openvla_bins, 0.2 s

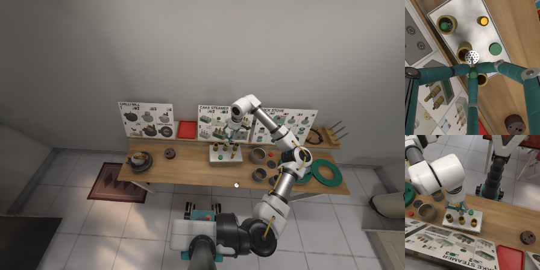R 186 24 927, -2 56 83, -86 41 -30, 9, tips 0 -10 199, 10 6 199, -10 6 199. Base. Camera 1095, 0 -54 -84

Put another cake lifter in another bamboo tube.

128 130 141 128 127 128 0 128 128 128 127 128 128 128 128 128 128 128 128
